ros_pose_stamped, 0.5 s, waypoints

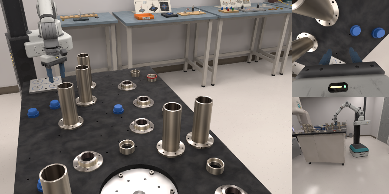R -90 -607 903, 0 1 -100, -92 -39 0, 58. Base. Camera -377 -1839 1420, 48 74 -46, 84 -54 -1
pose: {position: {x: -0.0903, y: -0.6074, z: 0.9034}, orientation: {x: -0.833, y: 0.553, z: 0.002, w: 0.004}}
gripper: {position: 0.0580}
base: {forward: 0.0000, left: 0.0000, turn_left: 0.000}

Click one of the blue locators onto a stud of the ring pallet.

pose: {position: {x: -0.1391, y: -0.6792, z: 0.8475}, orientation: {x: -0.786, y: 0.618, z: 0.000, w: 0.003}}
